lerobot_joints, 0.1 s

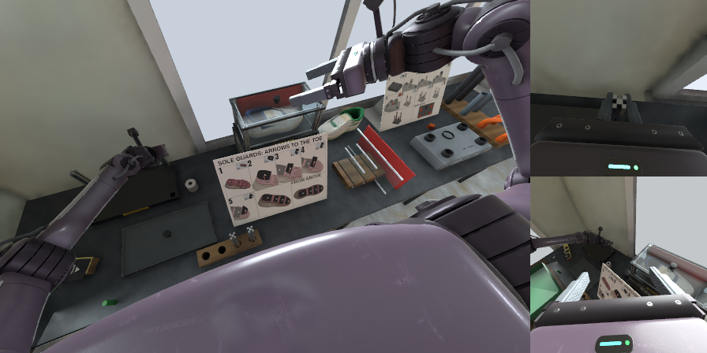R joints -5 73 41 130 -70 20 -89, 447 -243 1378, 56 63 -54, 72 -69 -7, 110. L joints 51 27 -64 53 -16 -28 -106, 760 223 999, 74 -1 -67, -1 -100 0, 20. Torso joints 928. Base. Camera 118 -26 1624, 49 -18 -85, -35 -94 0
{"right_j1.pos": -5.2, "right_j2.pos": 73.2, "right_j3.pos": 41.1, "right_j4.pos": 129.8, "right_j5.pos": -70.1, "right_j6.pos": 19.6, "right_j7.pos": -88.8, "right_grip.pos": 100, "left_j1.pos": 50.9, "left_j2.pos": 27.3, "left_j3.pos": -63.5, "left_j4.pos": 53.2, "left_j5.pos": -16.3, "left_j6.pos": -28.1, "left_j7.pos": -106.2, "left_grip.pos": 18, "t1.pos": 928.0, "forward.pos": 0.0, "left.pos": 0.0, "turn_left.pos": 0.0}

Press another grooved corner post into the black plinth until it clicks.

{"right_j1.pos": -5.2, "right_j2.pos": 73.1, "right_j3.pos": 41.3, "right_j4.pos": 129.9, "right_j5.pos": -70.2, "right_j6.pos": 19.6, "right_j7.pos": -88.8, "right_grip.pos": 100, "left_j1.pos": 50.7, "left_j2.pos": 26.6, "left_j3.pos": -63.9, "left_j4.pos": 52.1, "left_j5.pos": -15.7, "left_j6.pos": -27.7, "left_j7.pos": -106.4, "left_grip.pos": 0, "t1.pos": 927.9, "forward.pos": 0.0, "left.pos": 0.1, "turn_left.pos": 0.0}
